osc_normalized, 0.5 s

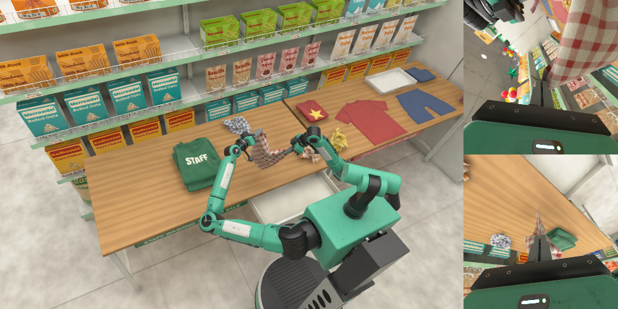R 575 -72 1083, 34 35 -87, -74 67 -2, 2. L 689 61 1198, 33 -94 4, 69 22 -69, 2. Base. Camera -235 720 2359, 56 -30 -77, -43 -90 4

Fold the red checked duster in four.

[0.028, -0.063, 0.045, -0.066, 0.067, 0.083, 1.00, -0.009, 0.012, -0.019, -0.106, 0.141, 0.084, 0.93, 0.000, 0.000, 0.000]
